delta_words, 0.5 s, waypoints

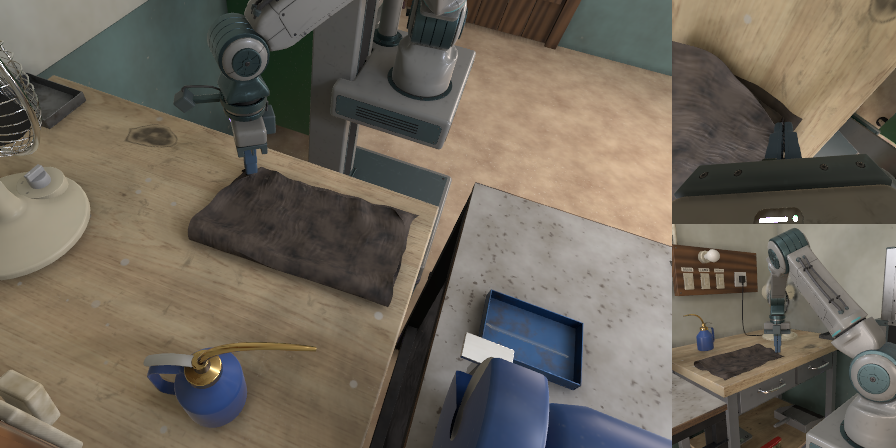R -107 557 547, 0 100 -1, -29 1 96, 2. Camera 590, 6 79 60, 100 -8 0

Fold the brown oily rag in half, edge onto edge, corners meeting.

R down 9 open 12
